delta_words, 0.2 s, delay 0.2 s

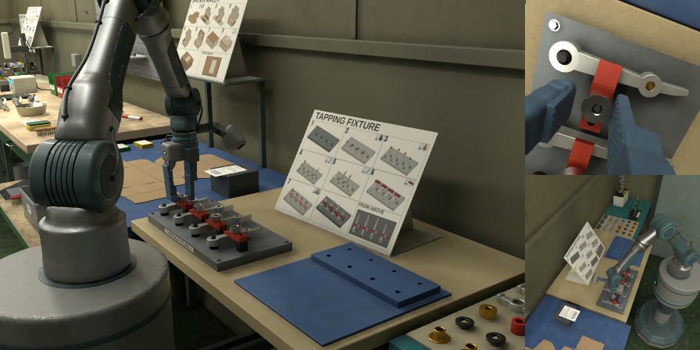R -210 494 1518, -1 100 -1, 82 1 57, 35. Base. Camera 560, -1 28 96, 100 3 0

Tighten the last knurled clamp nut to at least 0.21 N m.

R down 1 tipaway 0 close 35 B500500500
